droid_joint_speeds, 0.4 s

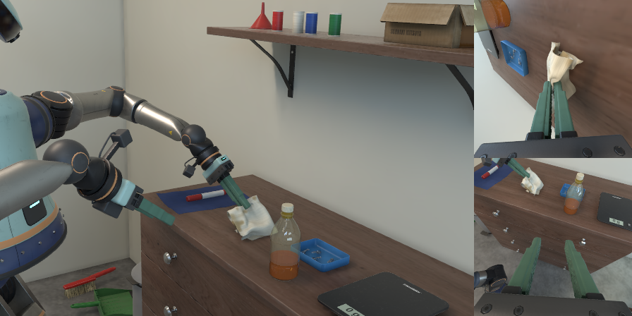R joints 83 59 -75 128 -95 48 10, 426 -62 208, 38 70 -61, 88 -48 0, 39. L joints 68 85 -82 108 -102 33 -93, 508 380 71, 67 -23 -70, -59 40 -70, 3. Torso joints 303. Camera 727 -935 581, -17 95 -28, 98 19 3

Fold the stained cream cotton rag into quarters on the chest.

[0.00, 0.00, 0.00, 0.00, 0.00, 0.00, 0.00, 0.52, -0.31, 0.30, -0.25, 0.03, 0.54, -0.83, -0.69, 1.00, 0.000]
